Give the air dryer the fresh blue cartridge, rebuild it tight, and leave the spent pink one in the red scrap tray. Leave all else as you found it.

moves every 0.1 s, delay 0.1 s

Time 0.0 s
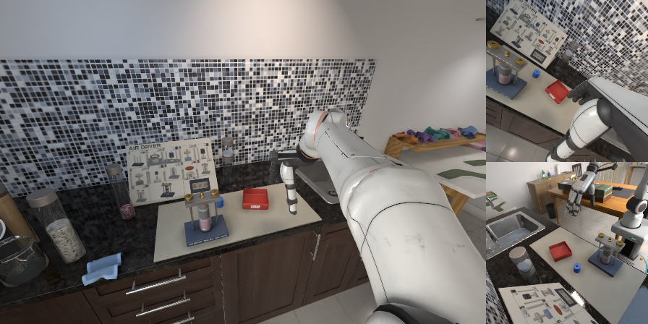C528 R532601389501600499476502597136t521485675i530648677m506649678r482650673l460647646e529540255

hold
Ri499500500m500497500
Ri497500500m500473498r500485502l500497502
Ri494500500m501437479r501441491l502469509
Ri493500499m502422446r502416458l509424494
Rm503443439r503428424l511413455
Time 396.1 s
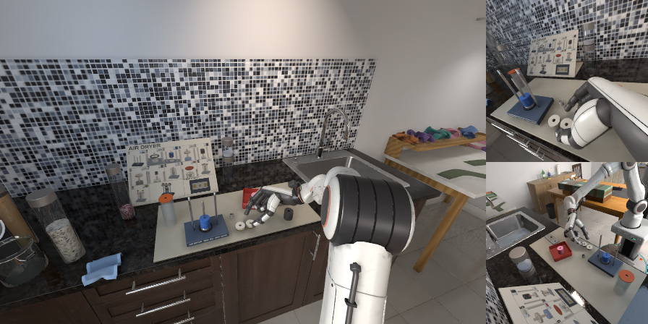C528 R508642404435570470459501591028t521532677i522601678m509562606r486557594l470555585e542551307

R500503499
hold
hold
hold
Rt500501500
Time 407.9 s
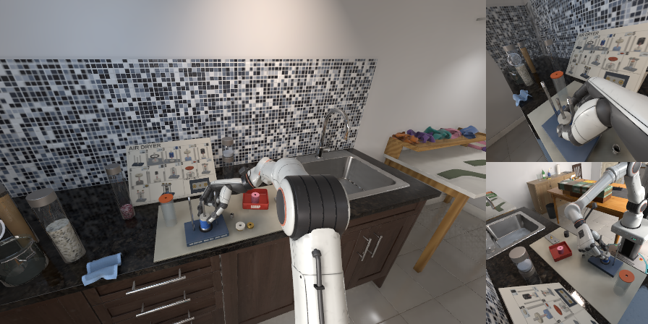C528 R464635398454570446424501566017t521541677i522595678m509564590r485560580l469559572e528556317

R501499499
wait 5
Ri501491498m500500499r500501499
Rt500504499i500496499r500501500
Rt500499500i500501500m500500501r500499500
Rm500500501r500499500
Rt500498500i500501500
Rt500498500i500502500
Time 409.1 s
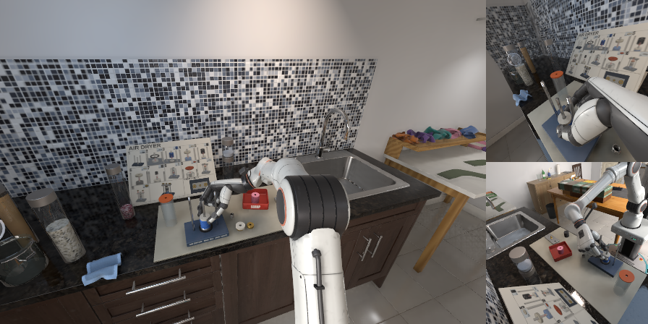C528 R464635398454570446424501566020t522539677i522596678m509564590r486559580l469559572e528556317

Rt500496500i500503500
R500499499t500494500i500506500m500499506r500500505l500500504
Ri500503500m500499508r500499505l500498505
Ri500501500m500500508r500498510l501497509
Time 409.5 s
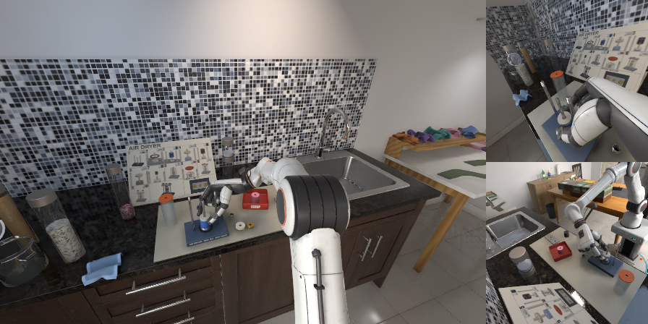C528 R464635398454570446424501566027t521533677i522602678m509563595r486559583l469559575e528556317

Rm499500508l501498504
R500496500m500500503r500499506
R500492500m500500503r500500503l500500502
R500490499m500500503r500500503
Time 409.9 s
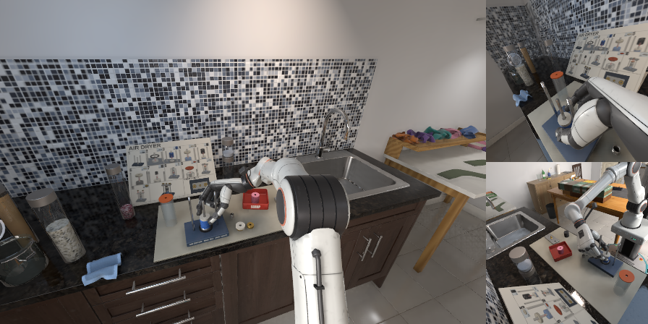C528 R463634398454570445424501566028t521532677i522601678m509563601r486557591l469556580e528556317

R501491499
R501493499r500500502l501500503
Rm500500502
hold
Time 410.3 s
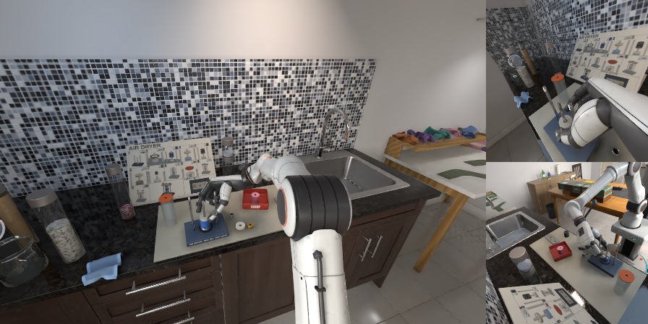C528 R464631398454570446425501566028t521532677i522601678m509562604r486557594l470556584e528555316

Rl500499501
hold
R501497499
R501494499
R501488499
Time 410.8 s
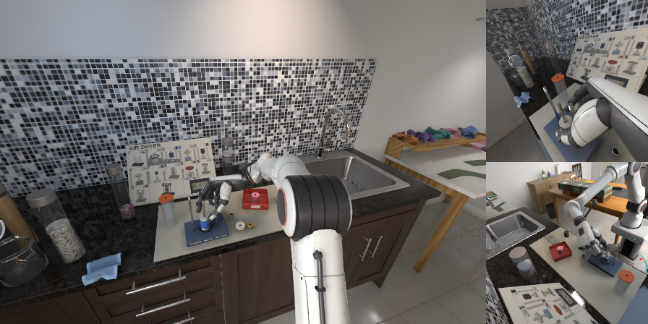C528 R464630398454570446424501566028t521532677i522601678m509562605r486557594l470555585e528555316

R500481499
R500473499
R500467499
R501463499
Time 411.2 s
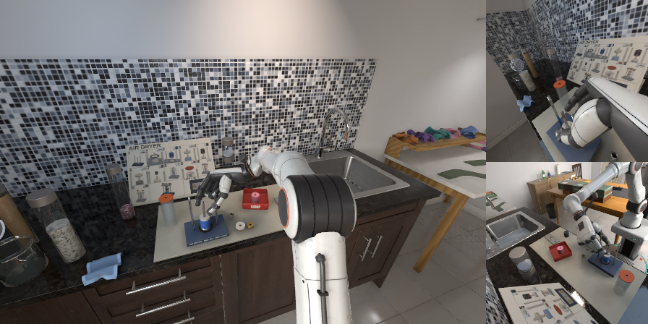C528 R464619398454570446425501566028t521532677i522601678m509562605r486557594l470555585e528553313

R501461499
R503462499
R505463500500500500500
R515473502500502500500
